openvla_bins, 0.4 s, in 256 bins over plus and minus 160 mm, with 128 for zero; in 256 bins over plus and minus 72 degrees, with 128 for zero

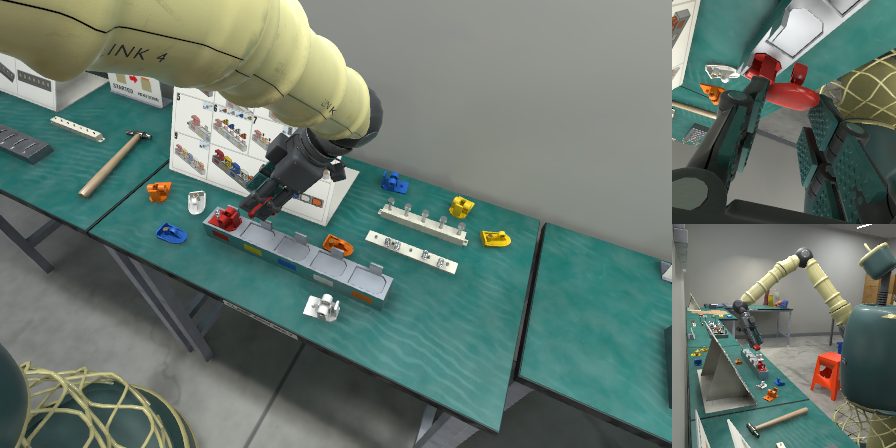R -131 -46 660, -66 44 61, -8 76 -64, 35. Base. Camera 637, 1 -64 -77

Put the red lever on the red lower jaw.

68 120 160 134 127 168 61 128 128 128
